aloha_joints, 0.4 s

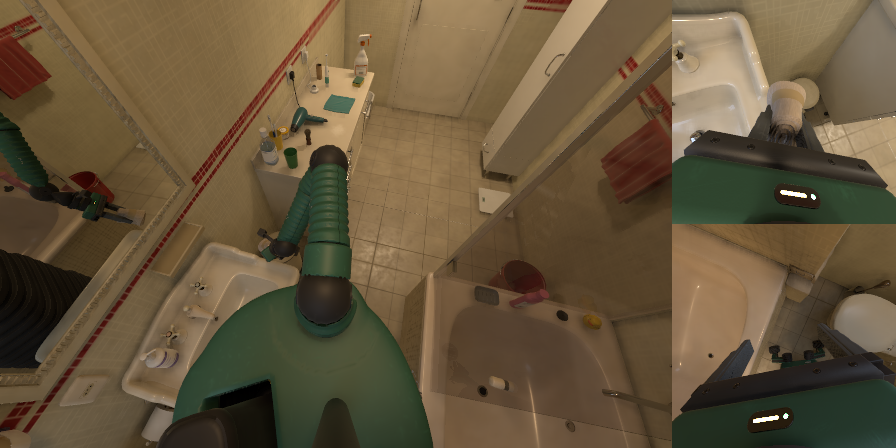R joints 83 50 -10 135 -30 -17 25, 46 -513 1013, 1 -18 -98, -100 -9 0, 110. L joints 71 77 -31 129 -6 -46 52, -100 556 970, -31 45 -84, 87 50 -6, 35. Torso joints 905. Base. Head 75 58. Camera 49 66 1877, 14 51 -85, 97 -26 0
[1.232, 1.338, -0.543, 2.244, -0.111, -0.796, 0.903, 0.32, 1.455, 0.866, -0.176, 2.363, -0.519, -0.298, 0.440, 1.00, 0.905, 0.000, 0.000, 0.000, 1.308, 1.019]

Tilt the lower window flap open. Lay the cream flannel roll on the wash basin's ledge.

[1.402, 1.527, -0.588, 2.050, 0.046, -0.842, 0.960, 0.30, 1.452, 0.881, -0.179, 2.357, -0.514, -0.307, 0.439, 1.00, 0.909, 0.000, 0.000, 0.000, 1.307, 1.019]
